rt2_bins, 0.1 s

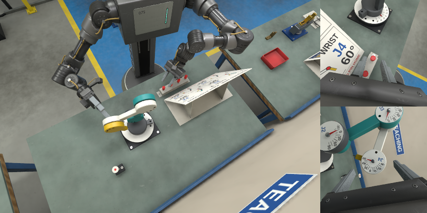R 558 -382 258, 91 42 0, 0 0 100, 110. L 433 -21 112, 25 -52 -82, -90 -43 0, 40. Base. Camera 843 -278 965, -31 18 -93, 35 93 7

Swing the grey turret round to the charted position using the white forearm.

0 138 133 128 128 128 130 0 129 125 122 128 128 128 162 128 128 128
